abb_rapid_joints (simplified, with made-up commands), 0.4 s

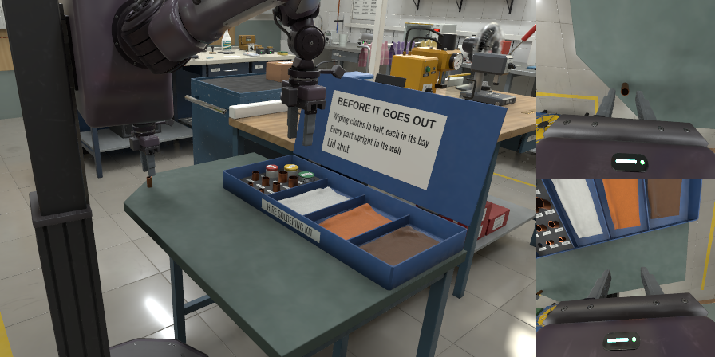R joints 127 49 -120 125 -75 19 163, 391 -193 282, -1 0 -100, 0 -100 0, 53. L joints 60 101 -118 139 -39 -36 117, 166 318 59, 4 1 -100, 14 -99 0, 36. Torso joints 785. Base. Camera -146 -984 562, 46 80 -37, 87 -49 3
T_ROB_R: MoveAbsJ [127.4,48.6,-120.4,125.5,-75.1,19.0,162.7], v10, fine, tool0;
T_ROB_R: g_MoveTo 53.1;
T_ROB_L: MoveAbsJ [60.2,101.0,-118.0,139.4,-38.7,-36.4,117.0], v10, fine, tool0;
T_ROB_L: g_MoveTo 36.2;
Set_torso [784.5];
Set_base [0.0,0.0,0.0];

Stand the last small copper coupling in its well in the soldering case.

T_ROB_L: MoveAbsJ [58.7,98.2,-119.7,136.5,-34.3,-36.2,115.2], v50, fine, tool0;
